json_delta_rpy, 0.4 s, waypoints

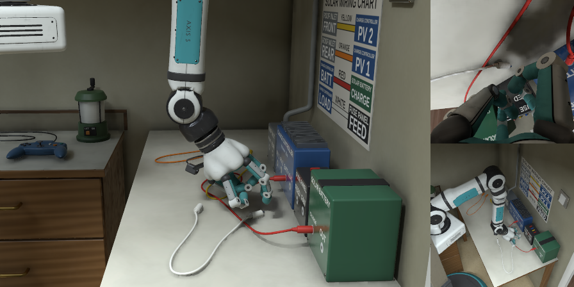R 503 -218 46, 51 -25 -82, 74 -36 57, 41, tips 0 28 100, 26 -8 108, 17 23 147, -17 23 147, -25 -8 109. Base. Camera -28 -1052 456, 45 85 -28, 89 -46 0

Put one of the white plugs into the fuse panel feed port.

{"arm": {"position": {"x": 4.0, "y": -1.2, "z": 22.7}, "rotation": {"roll": 0.0, "pitch": 0.0, "yaw": -1.0}, "thumb": {"thumb_x": 0.0, "thumb_y": -0.1, "thumb_z": 0.1}, "index": {"index_x": 0.1, "index_y": -0.1, "index_z": -0.1}, "middle": {"middle_x": -0.2, "middle_y": 0.0, "middle_z": 0.0}, "ring": {"ring_x": 0.2, "ring_y": 0.0, "ring_z": 0.0}, "little": {"little_x": 0.7, "little_y": 0.3, "little_z": 0.0}}, "base": {"forward": -0.1, "left": 0.1, "turn_left": 0.0}}
